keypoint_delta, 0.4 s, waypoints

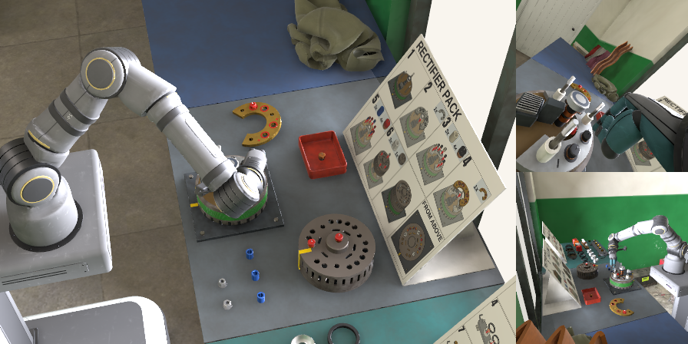R -31 1176 988, 3 94 35, 33 -34 88, 0, tips 18 37 68, 14 40 105, 5 37 63. Base. Camera 1279, -2 76 65, 100 2 0

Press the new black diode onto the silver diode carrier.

R500480512500505478501509478t500500500i500500500m500500500 B500500500
